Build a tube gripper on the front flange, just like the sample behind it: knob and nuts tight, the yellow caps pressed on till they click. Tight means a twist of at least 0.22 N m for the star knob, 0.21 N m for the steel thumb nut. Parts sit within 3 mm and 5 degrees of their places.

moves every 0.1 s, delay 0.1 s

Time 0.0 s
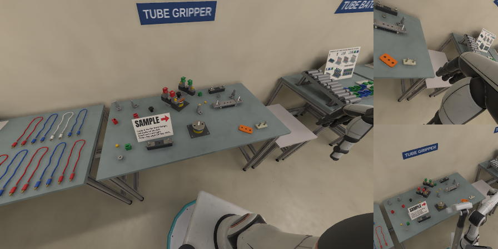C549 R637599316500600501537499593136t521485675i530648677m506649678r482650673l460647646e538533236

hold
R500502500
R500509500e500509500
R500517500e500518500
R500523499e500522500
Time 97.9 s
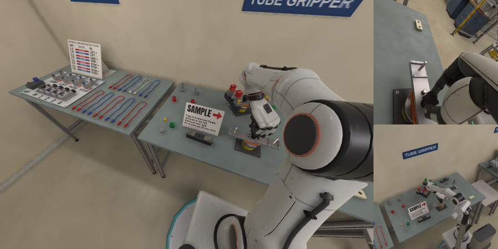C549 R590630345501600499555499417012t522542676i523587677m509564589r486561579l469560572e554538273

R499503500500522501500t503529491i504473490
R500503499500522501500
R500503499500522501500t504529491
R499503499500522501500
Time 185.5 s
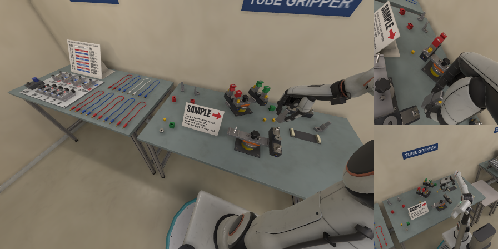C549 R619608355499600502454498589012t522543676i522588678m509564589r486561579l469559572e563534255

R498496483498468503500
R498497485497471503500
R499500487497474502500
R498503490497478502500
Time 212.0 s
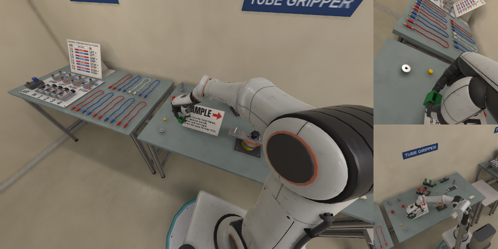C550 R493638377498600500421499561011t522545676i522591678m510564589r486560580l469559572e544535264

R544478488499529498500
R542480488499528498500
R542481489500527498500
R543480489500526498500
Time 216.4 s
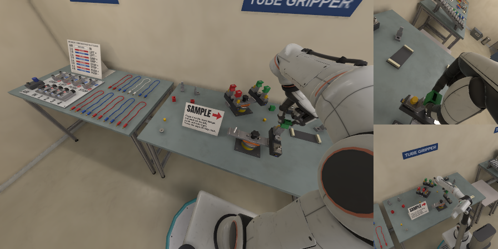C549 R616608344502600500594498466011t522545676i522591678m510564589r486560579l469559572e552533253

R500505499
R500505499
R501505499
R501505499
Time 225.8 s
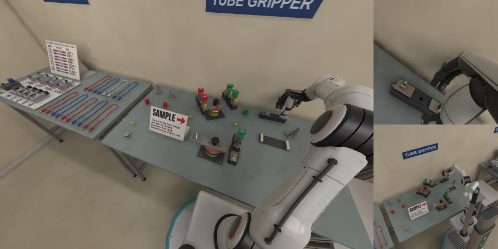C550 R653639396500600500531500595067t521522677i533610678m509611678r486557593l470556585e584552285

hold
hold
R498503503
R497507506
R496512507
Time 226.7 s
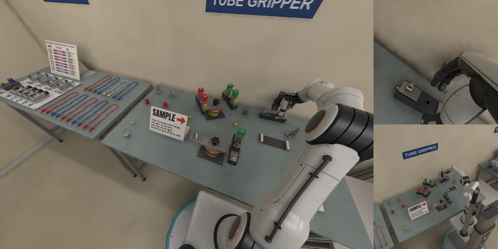C550 R650647400500600500531500595067t521522677i533610678m509611678r486557593l470556585e584555288

R499514499
R499510499
R499506499
R499502499
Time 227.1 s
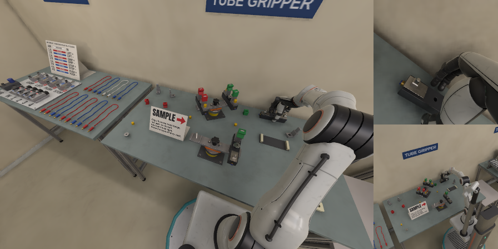C550 R650654400500600500531500595067t521522677i533610678m509611678r486557593l470556585e585557290

hold
R500499500
hold
Rt500503500i500497500m500497500
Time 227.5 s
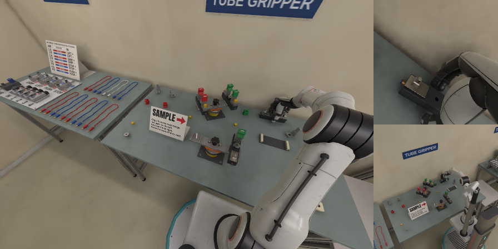C550 R650655400500600500531500595067t521522677i533610678m509611678r486557593l470556585e585557290

R501499499t500505500i500495500m500495500
R502499498t500505500i500495500m500495500
R502499498t500505500i500494500m500495500
Rt500504500i500494500m500495500
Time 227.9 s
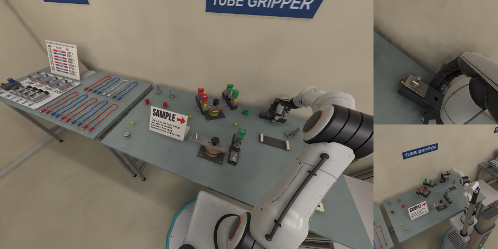C550 R651655400500600500531500595058t521527677i533605678m509606678r486557593l470556585e586557290

Rt500504500i500494500m500495500
Rt500504500i500494500m500495500
Rt500505500i500494500m500495500
Rt500505500i500494500m500495500
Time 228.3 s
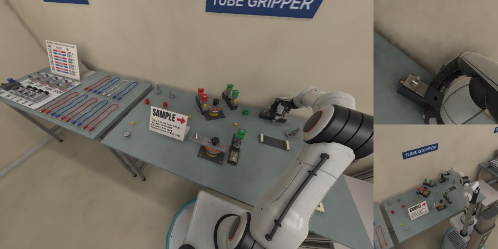C550 R651655400500600500531500595044t521532677i533597678m509599678r486557593l470556585e586557290

Rt500505500i500494500m500495500
Rt500501500i500499500m500495500
Rm500499500
Rt500512497i499493498m500496498r500500499l500500499
Rt501522494i499488496m500491496r500500496l500500496
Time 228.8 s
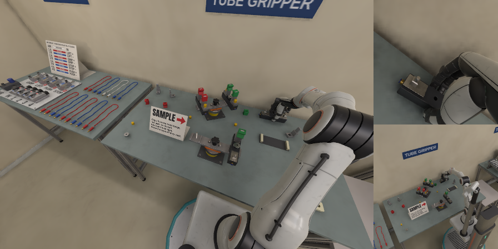C550 R651655400500600500531500595038t522535677i533594679m509594678r486557593l470556585e586557290

Rt502529492i498484496m500487495
Rr499500496l501501496
Rr499500496l501501496
Ri498485495r500500496
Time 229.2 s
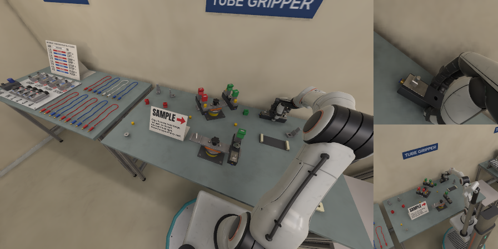C550 R651655400500600500531500595034t521537677i533592678m509593678r486557588l470557580e586557290

Rr500501496l500501497
Rr500501496l500501497
hold
Rt503528492r500501497l500501497
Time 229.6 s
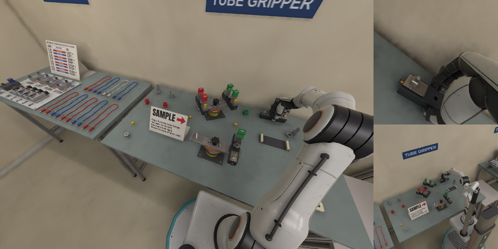C550 R651655400500600500531500595034t521537677i533592678m509593678r486558583l470558575e586557290

hold
Rr500502498l500501498
R499498500
R499494500r499502499
R498489499500499500500
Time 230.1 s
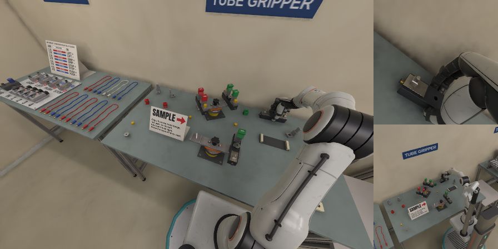C550 R651655400500600500531500595034t521537677i533592678m509593678r486560580l469559573e586557290

R493481497501497500500
R486476494501495500500
R475474489500493500500
R465475485499490500500
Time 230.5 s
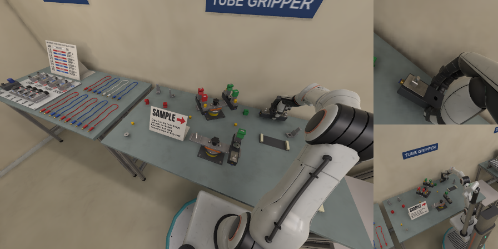C550 R648651399500600501528499596034t521537677i533592678m509593678r486560580l469559573e583554287

R455475482500487500500
R449475480500485501500
R448477478499484501500
R450480478498483501500
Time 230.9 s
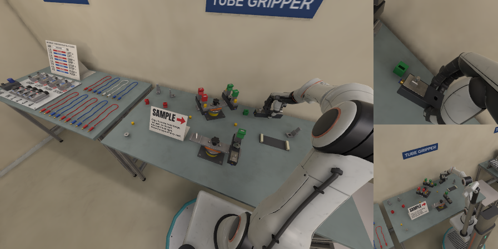C550 R629639392501600502509498600034t521537677i533592678m509593678r486560580l469559573e574544277

R447482479499483502500
R445483478499483502500
R445483478498483502500
R445482478498483502500
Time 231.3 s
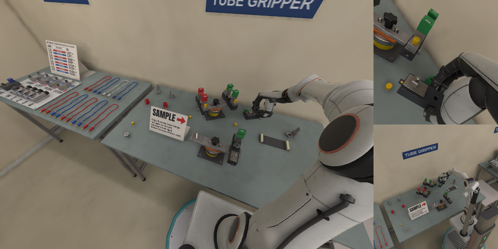C550 R607632382501600502484498599034t521537677i533592678m509593678r486560580l469559573e564537266

R446482478499483502500
R447482477499482502500
R446483477498482502500
R445484478498483502500
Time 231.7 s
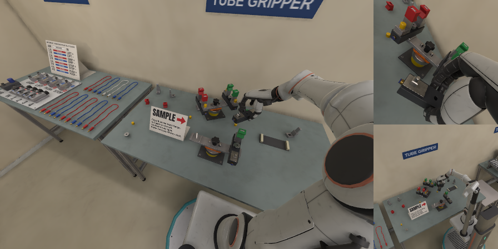C549 R583625373501600501459499591034t521537677i533592678m509593678r486560580l469559573e556533255

R447485479499483502500
R446486478499482502500
R447487478498483501500
R445487478498483501500
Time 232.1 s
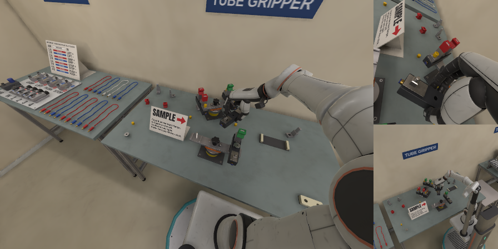C549 R563619365500600501439499579034t521537677i533592678m509593678r486560580l469559573e550532246

R447487477499483502500
R449489476499483502500
R453491477499484502500
R457494480499486502500
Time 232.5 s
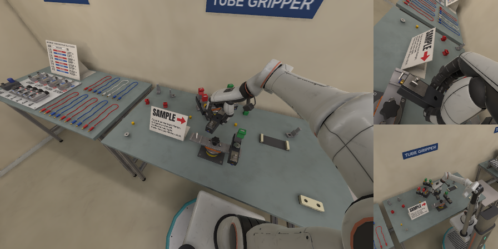C549 R536614354501600500419500558034t521537677i533592678m509593678r486560580l469559573e548532238

R462498483498488502500
R468502486499490502500
R476506490499492502500
R484509493499495501500
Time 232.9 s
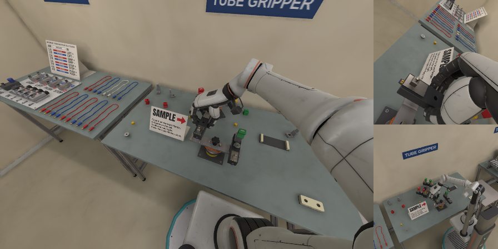C549 R519614346500600500409500542034t521537677i533592678m509593678r486560580l469559573e548532236

R492510496
R499507498
R501502499
R501499499500500501500
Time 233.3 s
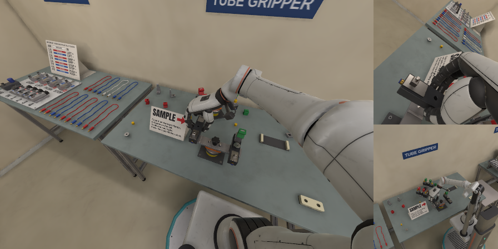C549 R515619345500600499407501538034t521537677i533592678m509593678r486560580l469559573e549532237

hold
hold
Rt504528492r500501499
hold
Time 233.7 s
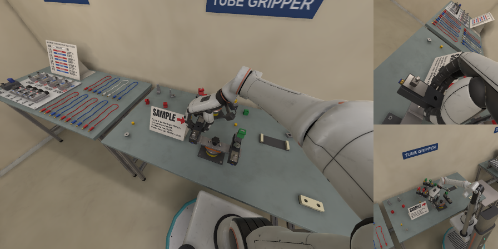C549 R515619345499600499407500538034t521537677i533592678m509593678r486560580l469559573e549532237

R501499500
hold
R502498499
hold
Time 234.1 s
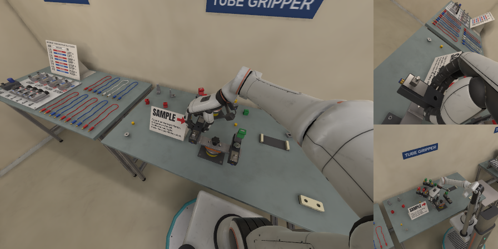C549 R515619345499600499407500538034t522537677i533592678m509593677r486561580l469559572e549532237

hold
R500498499
R500500499
R500501498
R500502498
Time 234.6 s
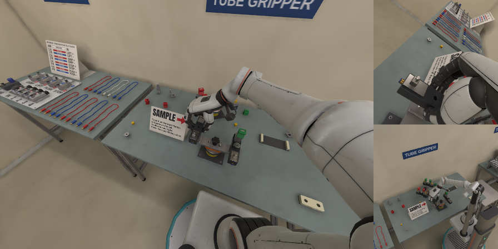C549 R515620345499600499407500538034t522537677i533592678m509593677r486561580l469559572e549532237

R500502498
R500502499
R501502499
R501504499
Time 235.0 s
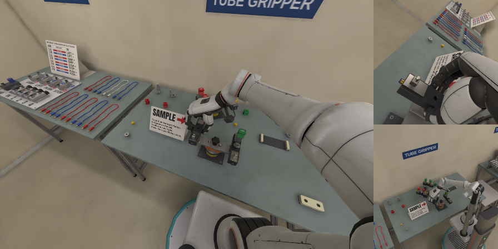C549 R515621344499600499407500538034t522537677i533592678m509593677r486561580l469559572e549532237

R500505499
R501505499t501527492
R501498499
hold
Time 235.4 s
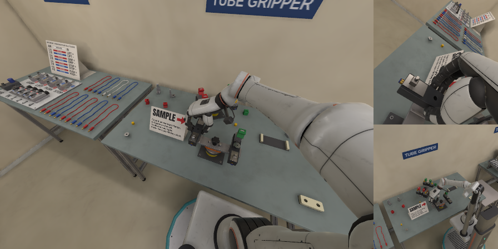C549 R515623344499600499407499538032t522538676i533591678m509591677r486561579l469559572e548532238

hold
hold
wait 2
R500498500
R500497500
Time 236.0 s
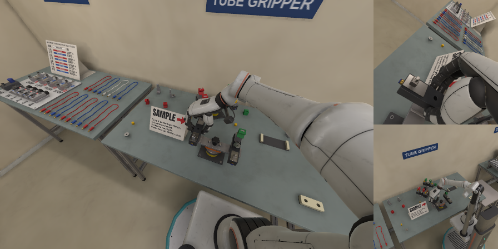C549 R515622344499600499407500538034t522537677i533592678m509593677r486561579l469559572e549532237

R500496500
R500496500500501501500
R500498500499501501500
R501501500
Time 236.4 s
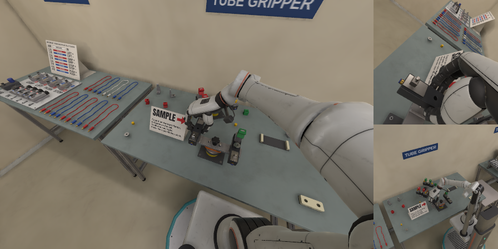C549 R514622344499600498408499538034t522537677i533592678m509593678r486561579l469559572e549532237

R502503500
R502503499
R502503499t503527492i498485496m499488495
R502504499
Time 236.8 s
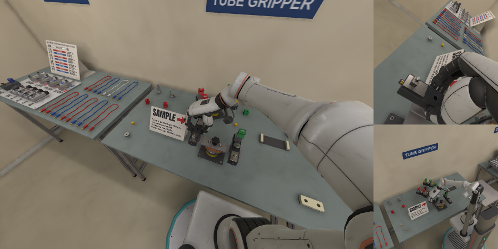C549 R515624345498600497408499539032t521539676i533592678m509593678r486561579l469559572e549532239

R502504500
R502504499
R501504499
R501504499
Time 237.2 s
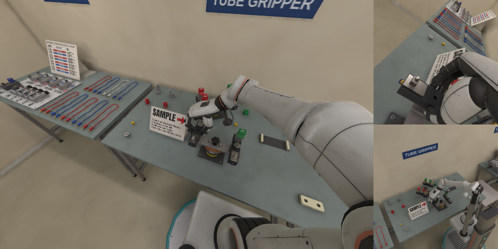C549 R515626345498600497408499539034t522538676i533593678m509594678r486561579l469559572e549532240

R501503499
R501503499
R501503498
R501503498
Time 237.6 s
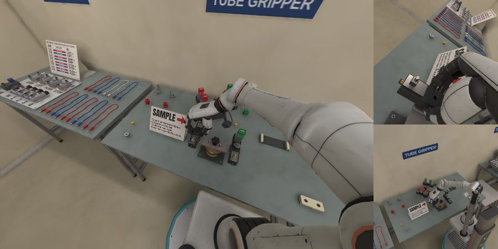C549 R515629345498600498408499539034t522538677i533593678m509594678r486561579l469559572e549532240

R501503498
R501504499
R501504499
R501503499
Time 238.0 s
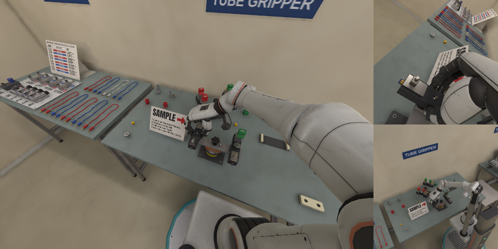C549 R515631344498600498408499539034t522538677i533593678m509594678r486561579l469559572e549532241

R502503499
R502504499
R502504499
R502506499
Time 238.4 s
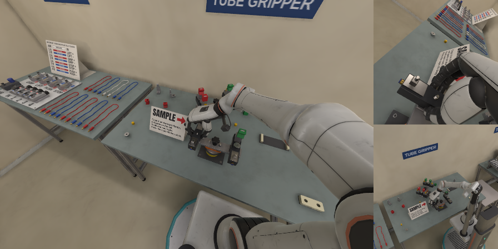C549 R515633345498600498408499539034t522538676i533593679m509594678r486561579l469559572e549532242

R502505498
R501507498
R501508498
Rm500489497
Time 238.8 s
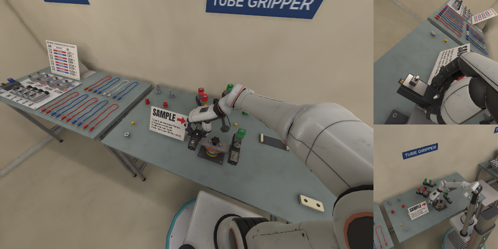C549 R515634345498600498408499539028t522541676i533591678m509591676r486561579l469559572e548532243

R500498500500500500500
hold
Rm499489496
hold
